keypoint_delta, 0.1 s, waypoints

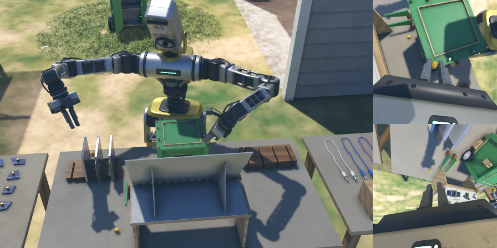R -449 966 1267, 36 86 -35, 70 0 71, 13. L 86 1056 1289, -52 82 24, 41 0 91, 17. Base. Camera 1334, 0 61 80, 100 0 0

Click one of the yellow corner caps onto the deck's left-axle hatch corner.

R500499501 L500502501495500489504500506 B500500500
